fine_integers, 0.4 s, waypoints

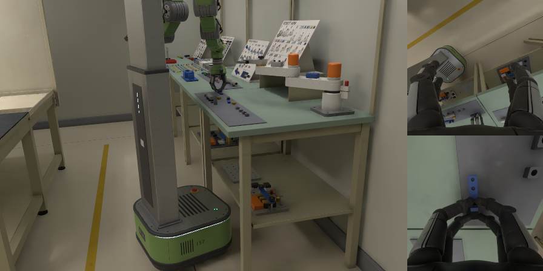R 386 235 804, 0 0 -100, -97 24 0, 0, tips 19 -9 145, 18 8 145, -18 11 147, -18 -14 147. L 22 539 992, 0 0 -100, 68 73 0, 126, tips 18 74 147, 18 -74 147, -18 -74 147, -18 74 147. Base. Camera -643 -1604 1196, 42 85 -30, 89 -46 -4
38574,23536,80392,-19351,24726,-50,44,1858,-873,14534,1842,771,14543,-1842,1146,14686,-1842,-1442,14686,2199,53907,99194,11558,29171,-40,12610,1843,7396,14659,1842,-7408,14654,-1842,-7408,14654,-1842,7404,14655,0,0,0

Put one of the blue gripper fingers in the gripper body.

38561,23532,82699,-19339,24721,-27,0,1839,775,13660,1842,-1693,13069,-1842,-1641,13093,-1842,1525,13106,2202,53885,99202,11558,29171,-54,12610,1842,7400,14657,1842,-7409,14653,-1842,-7408,14653,-1842,7408,14653,2,10,1
